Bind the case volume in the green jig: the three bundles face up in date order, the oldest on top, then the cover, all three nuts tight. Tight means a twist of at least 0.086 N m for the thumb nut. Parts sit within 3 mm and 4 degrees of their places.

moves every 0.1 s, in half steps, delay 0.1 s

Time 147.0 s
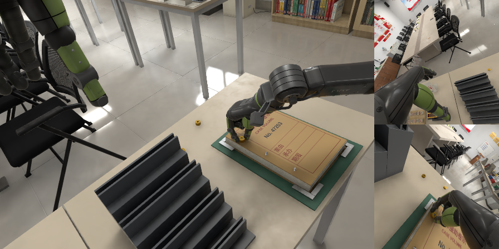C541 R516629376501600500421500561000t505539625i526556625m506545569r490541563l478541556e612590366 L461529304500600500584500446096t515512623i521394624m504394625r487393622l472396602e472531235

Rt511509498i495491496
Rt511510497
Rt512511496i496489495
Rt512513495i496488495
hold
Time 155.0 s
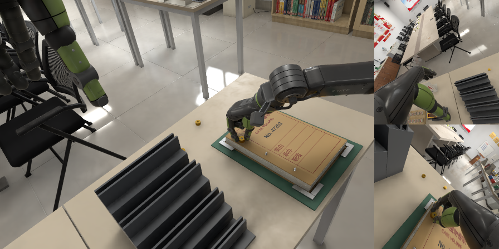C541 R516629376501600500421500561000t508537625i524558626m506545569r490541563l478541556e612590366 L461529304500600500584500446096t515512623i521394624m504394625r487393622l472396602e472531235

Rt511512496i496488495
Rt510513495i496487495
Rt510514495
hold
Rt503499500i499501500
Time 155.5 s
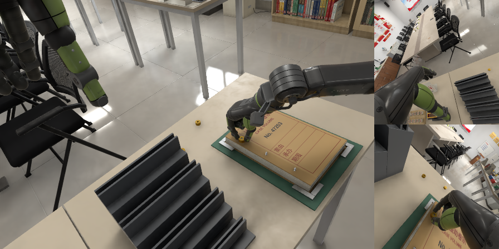C541 R516630376501600500421500561003t513534625i516560626m506545569r490541563l478541556e612590366 L461529304500600500584500446096t515512623i521394624m504394625r487393622l472396602e472531235

Rt503496500i499504500
Rt502495500i499505500
Rt498497500i503504500
Rt492500500i508501500
Rt487504500i512497500
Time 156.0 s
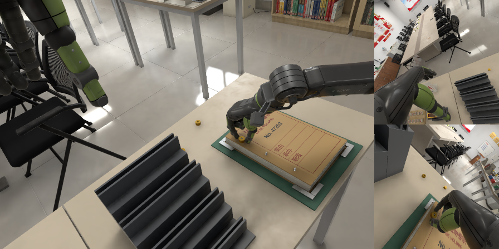C541 R517629376501600500421500561010t514530625i517565626m506545569r490541563l478541556e612590366 L461529304500600500584500446096t515512623i521394624m504394625r487393622l472396602e472531235

Rt488507500i511494500
Rt494508499i505492499
Rt504511499i498490498
Rt510513498i493487496
Rt512508499i494490497
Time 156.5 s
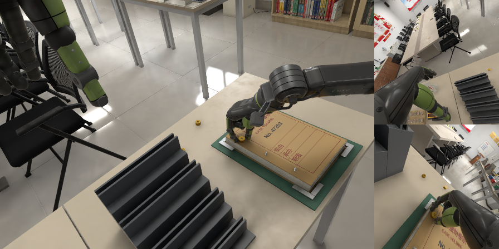C541 R517630376501600500421500561000t504539625i527556625m506545569r490541563l478541556e612590366 L461529304500600500584500446096t515512623i521394624m504394625r487393622l472396602e472531235

Rt512507499
Ri497491497
Rt511509497i496491496
Rt511510497i495490496
Rt511511496i495489495
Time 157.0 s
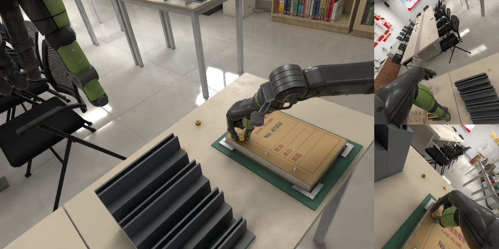C541 R516629376501600500421500561000t507537625i524557626m506545569r490541563l478541556e612590366 L461529304500600500584500446096t515512623i521394624m504394625r487393622l472396602e472531235

Rt511512495i496488495
Rt511513495
Rt511514495
Rt506500500i498501500
Rt504498500i498504500
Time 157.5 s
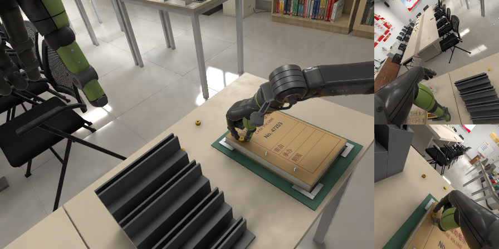C541 R516630376501600500421500561003t512534625i517560626m506545569r490541563l478541556e612590366 L461529304500600500584500446096t515512623i521394624m504394625r487393622l472396602e472531235

Rt504496500i498506500
Rt500497500i500504500
Rt494498500i505501500
R499498498t489502500i511498500
Rt487506500i512495500
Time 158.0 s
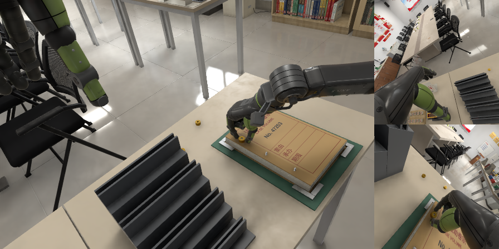C541 R517630376501600500421500561010t512530625i518565626m506545569r490541563l478541556e612590366 L461529304500600500584500446096t515512623i521394624m504394625r487393622l472396602e472531235

Rt492508500i508493500
Rt501510500i501491499
Rt509513499i495488497
Rt511513498i493487496
Rt512507499i495491497
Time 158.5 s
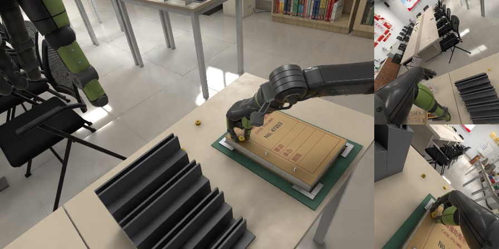C541 R516630376501600500421500561000t504539625i527556625m506545569r490541563l478541556e612590366 L461529304500600500584500446096t515512623i521394624m504394625r487393622l472396602e472531235

Ri496492497
Rt512508498i496491496
Rt513509497
Rt513510496i496490495
R501498497501500502500t513511496i496489495
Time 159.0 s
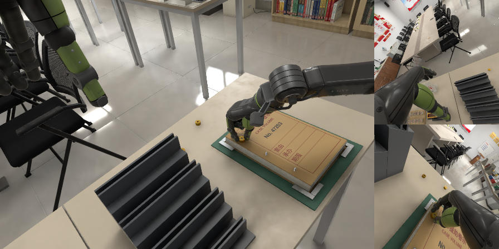C541 R516630376501600500421500561000t506537625i522557626m506545569r490541563l478541556e612590366 L461529304500600500584500446096t515512623i521394624m504394625r487393622l472396602e472531235

Rt513512496i496489495
R502496499500500500500t513513496
Ri499488496
Rt508498500i498503500
R501498497t507495500i498506500
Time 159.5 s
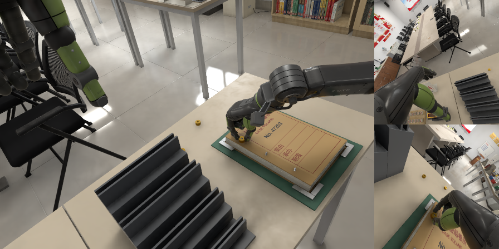C541 R516630376500600500421500561002t509535625i517559625m506545569r490541563l478541556e612590366 L461529304500600500584500446096t515512623i521394624m504394625r487393622l472396602e472531235

hold
R500498496t498498500i503503500
Rt491501500i508500500
Rt487505500i512496500
Rt488506500i510494500
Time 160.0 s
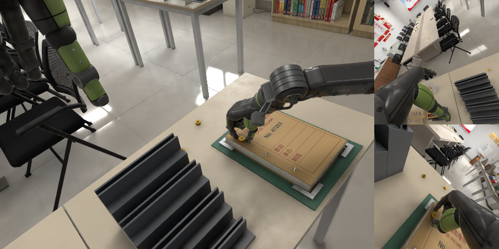C541 R516630376500600500421500561009t509531625i521564625m506545569r490541563l478541556e612590366 L461529304500600500584500446096t515512623i521394624m504394625r487393622l472396602e472531235

Rt497508500i504492500
Rt506511499i497489498
Rt511514498i493486496
Rt513509499i495490497
Ri496491497
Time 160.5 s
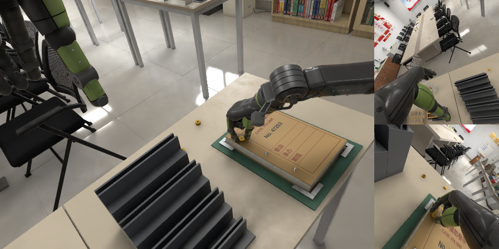C541 R516630376500600500421500561000t504539625i526556625m506545569r490541563l478541556e612590366 L461529304500600500584500446096t515512623i521394624m504394625r487393622l472396602e472531235

Ri496491496
Rt512509498i495491496
Rt513510497i495490495
Rt513511496i495489495
Rt513511496
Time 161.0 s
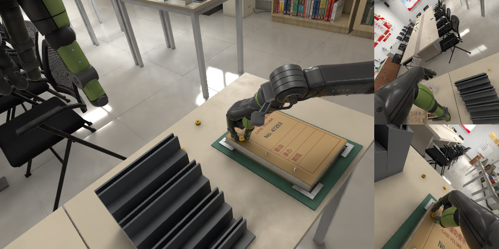C541 R516630376500600500421500561000t506538624i521558626m506545569r490541563l478541556e612590366 L461529305500600500584500446096t515512623i521394624m504394625r487393622l472396602e472531235

Rt513511496i497488496
hold
Rt510511497
Rt509505499i500495498
Rt509496501i499504500
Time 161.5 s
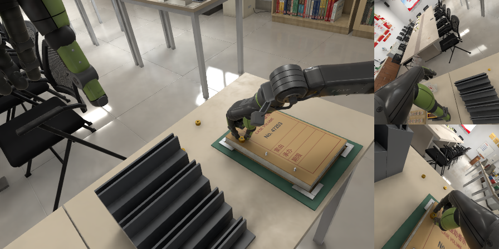C541 R516630376500600500421500561000t506537624i516559626m506545569r490541563l478541556e612590366 L461529304500600500584500446096t515512623i521394624m504394625r487393622l472396602e472531235

Rt510493501i499507500
Rt509494501
Rt503497500
hold
Ri500501500
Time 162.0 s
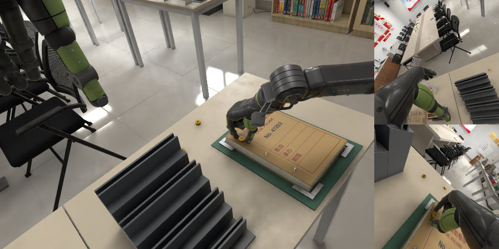C541 R516630376500600500421500561010t515530625i515565625m506545569r490541563l478541556e612590366 L461529304500600500584500446096t515512623i521394624m504394625r487393622l472396602e472531235

Ri499500500
Rt500499500m500500502r500500502l500499501
Rl501499503
Rt500497500i500502500m500500502r500500502l501499503
Rm500500502r500500502
Ri500503500
R501500497m500499501r500499501
Rt500499500m500499501
hold
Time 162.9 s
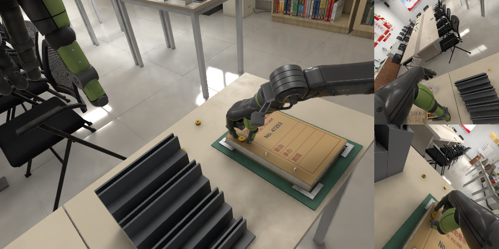C541 R516630376500600500421500561013t515527624i515567625m506544574r490540566l479539560e612590366 L461529304500600500584500446096t515512623i521394624m504394625r487393622l472396602e472531235

R501498497m500499501
hold
hold
Rt500499500
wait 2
Rt500505500i500496500
hold
R499500498t500505500i500495500
Rt500504500i501494500
Rt500504500i501494500
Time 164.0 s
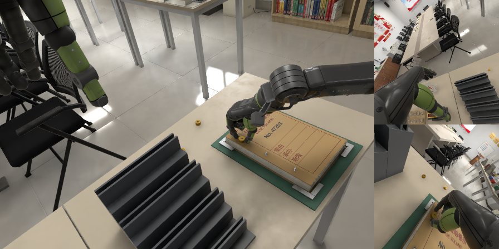C541 R516630376500600500421500561008t515531625i515564626m506543574r490540566l479539560e612590366 L461529304500600500584500446096t515512623i521394624m504394625r487393622l472396602e472531235

R501502497t500499500i501494500
Rt500499500i501493500
Rt500505499i500495499
Rt501511498i501491497m500500498r500500498l500500499
R503502497t501515496i502487495m500500497r500500497l500500497
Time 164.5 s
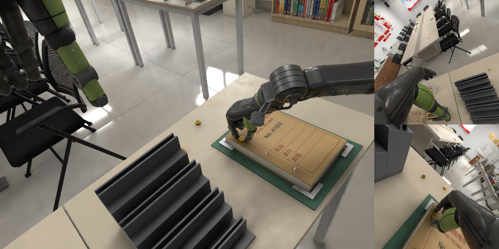C541 R516629376500600501421499561005t515531625i515560626m506544574r490540566l479539559e612590366 L461529304500600500584500446096t515512623i521394624m504394625r487393622l472396602e472531235

Rt501515495m500500497
Rt502516495i503485495m500500497r500500497l501500497
Rm500500497r500500497l501501498
Rm500500497l501501498
Rm500500497r500500497l500500498
R500502496
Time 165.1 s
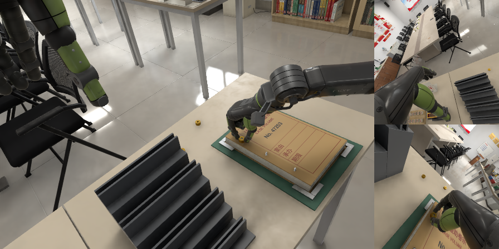C541 R516630376500600501421500561003t515533625i517560626m506544567r490540560l479540554e612590366 L461529304500600500584500446096t515512623i521394624m504394625r487393622l472396602e472531235

Rm500500497r500501497l500500498
hold
Rm500500497r500501498l500501498
hold
hold
Rm500501499r500501499l500501499
hold
hold
R500500496r500501499
hold
hold
R500502496
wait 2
R501502497500506500500
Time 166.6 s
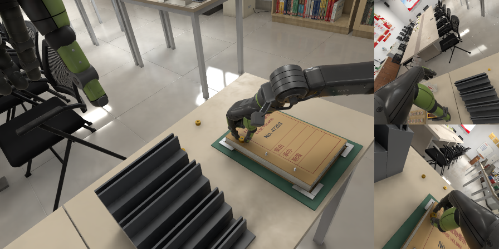C541 R516630376500600501421500561004t515533625i517559626m507545563r490542556l478542551e612590366 L461529304500600500584500446096t515512623i521394624m504394625r487393622l472396602e472531235

R501502497500518500500
R501502497499528498500
R501500497499532498500
R501502497500532500500
R501502497502532499500
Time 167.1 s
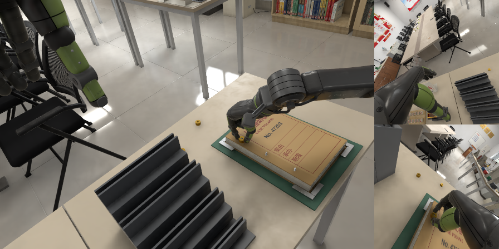C541 R516630376500600500435500576004t512533624i517559626m507545563r490542556l478542551e608593365 L461529304500600500584500446096t515512623i521394624m504394625r487393622l472396602e472531235

R502500499501528497500
R502500499499520498500t507515496r499501500
R502502499500514500500
R501502497500512500500
R501500497499512498500
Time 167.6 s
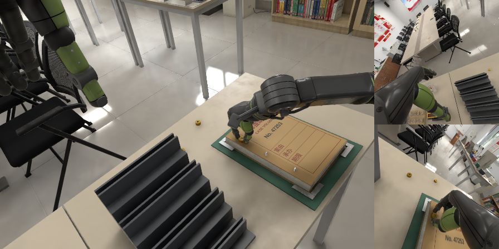C541 R516630376499600501450499587004t512532625i518559626m507545563r490543556l478542551e604596365 L461529304500600500584500446096t515512623i521394624m504394625r487393622l472396602e472531235

R501500497499512498500
R501502497501512497500t508516495i500486495
R501502497502510499500
R504502498500510500500
R502500499499516498500
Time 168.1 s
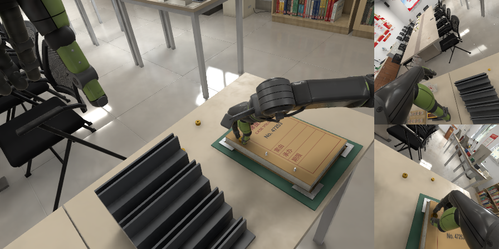C541 R516630376500600501459499591004t515533625i516559626m507545563r489543556l478542551e601597365 L461529304500600500584500446096t515512623i521394624m504394625r487393622l472396602e472531235

R499500498499524498500
R499502498500530500500t503516495i502487495
R499502498500528500500
R501500497502520499500
R501500497502514499500
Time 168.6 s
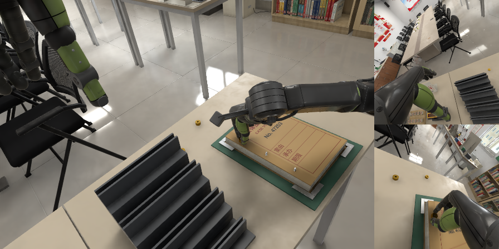C541 R516630376500600500479500598004t513533624i516559625m507545563r489543556l478542551e595600364 L461529304500600500584500446096t515512623i521394624m504394625r487393622l472396602e472531235

R502500499500512500500
R502500499499512498500
R502500499500512500500t508516496i502487496
R499500498502512499500
R499502498502510499500
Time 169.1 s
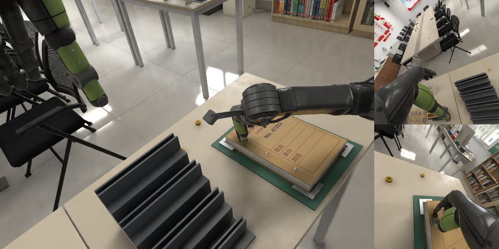C541 R516630376500600500489500599004t512533625i516559625m507545563r489543556l478542551e592601363 L461529304500600500584500446096t515512623i521394624m504394625r487393622l472396602e472531235

R499502498500510500500
R501498497500496500500
hold
hold
hold
